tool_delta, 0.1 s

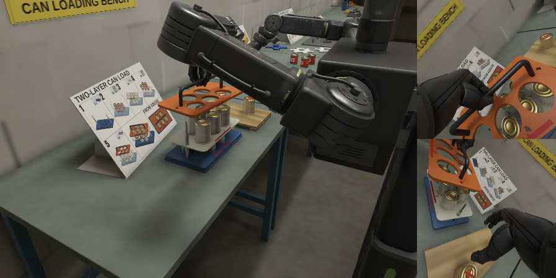R 148 348 1188, 0 100 0, -100 0 -9, 62, tips 13 2 104, 20 77 105, 5 76 105, -8 34 55, -18 32 50. L -19 318 952, -6 100 5, 73 8 -68, 0, tips 13 -35 104, 17 -43 106, 3 -41 103, -10 -41 102, -23 -46 91. Base. Camera 587, 0 49 87, 100 1 0

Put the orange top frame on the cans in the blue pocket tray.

R500500500500500500499t500500500i500500500m500500500l500500500 L535482520501499488500t503471484i498520490m500502499r500502499l501502499 B500500500
